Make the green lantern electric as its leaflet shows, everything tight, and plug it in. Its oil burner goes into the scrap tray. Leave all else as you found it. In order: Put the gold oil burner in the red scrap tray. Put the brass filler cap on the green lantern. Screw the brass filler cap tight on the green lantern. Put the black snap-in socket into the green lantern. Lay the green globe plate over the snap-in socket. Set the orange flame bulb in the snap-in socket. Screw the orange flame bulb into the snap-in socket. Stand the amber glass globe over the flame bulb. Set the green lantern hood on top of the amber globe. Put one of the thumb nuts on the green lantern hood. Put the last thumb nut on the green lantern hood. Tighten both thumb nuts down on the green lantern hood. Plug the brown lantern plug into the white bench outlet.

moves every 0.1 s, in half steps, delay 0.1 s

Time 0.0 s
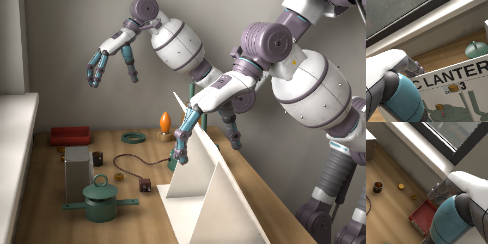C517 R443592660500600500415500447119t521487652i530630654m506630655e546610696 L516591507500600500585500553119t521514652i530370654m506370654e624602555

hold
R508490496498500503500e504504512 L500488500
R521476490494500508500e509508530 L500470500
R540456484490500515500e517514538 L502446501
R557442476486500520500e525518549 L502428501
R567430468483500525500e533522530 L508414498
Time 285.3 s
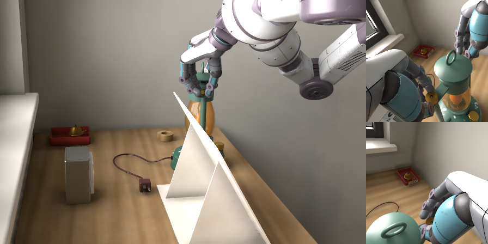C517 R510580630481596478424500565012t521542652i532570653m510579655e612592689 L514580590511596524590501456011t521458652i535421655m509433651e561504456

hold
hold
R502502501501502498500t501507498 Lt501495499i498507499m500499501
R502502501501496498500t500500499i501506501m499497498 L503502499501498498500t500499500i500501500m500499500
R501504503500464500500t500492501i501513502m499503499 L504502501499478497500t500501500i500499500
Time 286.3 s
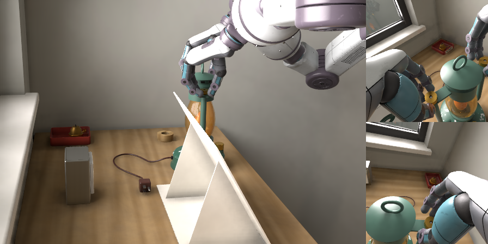C517 R512580631495596474402500519035t521530653i534585654m509585654e621584700 L515580591503596528600500490016t520461653i535419655m509431651e559507460

R498496503497426501500e498470521 L507498507497414501500i499496499m500486503e468512597
R499500504496426499500e485474514 L509502508498410499500t500504500e468518611
R498498506497426501500e469478506 L509502511497404501500i499501500e470526622
R498498503497432501500 L507500512497406501500t500499501m500498501e476530621
R497498501497456501500 L506502509496438499500e485524586
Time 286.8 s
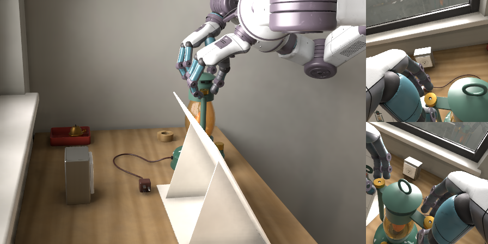C517 R513580631512596476411500455034t521531653i534585654m509585654e619577705 L516580591484596524580499560034t521470653i534414654m509416654e552512482

R498498499497480501500
R501498498 L501498496497494501500
hold
hold
L501502503
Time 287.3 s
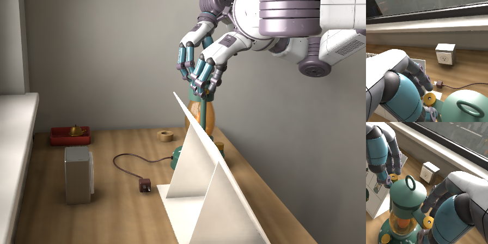C517 R513580632516596478421499438034t521531653i534585654m509585654e615576705 L516580592478596517560500580034t521469653i534415654m509415655e550515493

Ri500500501
L501502503
hold
hold
hold
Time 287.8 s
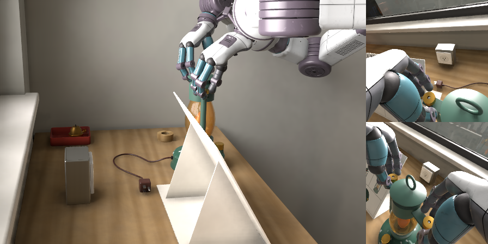C517 R512580632516596478421499438034t521531653i534585655m509585654e615576705 L516580593478596517560500580034t521469653i534415654m509415655e550515493

Ri500500499
hold
Rt500504500i500495500m500496500 Lt500496500i500503500m500504500
Rt500508500i500492500m500493500 Lt500492500i500506500m500507500
Rt500510500i500489500m500490500 Lt500489500i500509500m500510500
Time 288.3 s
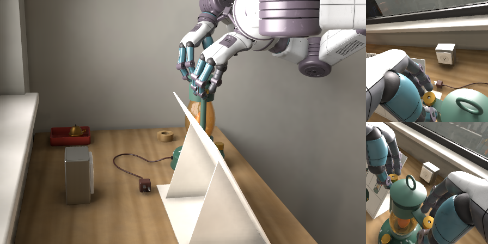C517 R512580632516596478421499438032t521532653i534584654m509584654e615576705 L516580593478596517560500580032t521468653i534416654m509416655e550515493

Rt500505500i500495500m500495500 Lt500495500i500505500m500505500
Rt500500499m500499499 Lt500499500i500501500
Rt500504498i500500499m500497498 L500502500t501495498i499502499m500501499
Rt501510497i499497498m499494497 Lt501490497i499505498m500503498
Rt501513497i499496499m499493498 Lt501487496i499507498m500504498
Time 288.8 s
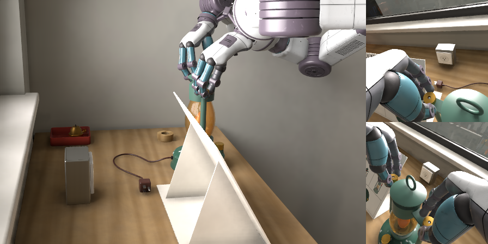C517 R512580632516596478421499438018t522538653i534575654m509580655e615576704 L516580592478596517560500580018t521461653i534420655m509425654e550515493

R500500500501516498500 L497500498500520500500
R500502500501544498500t500506498i500499500m500494498 L495500494500558500500t502488497i499508498m500503499e511474430
R501502498500564500500 L492500490500586500500e522466394
R502502497500572500500t500507498 L493500488502594501500e527470383
R501502496500574500500t500508498i500499499 L491500492503592499500e530480388
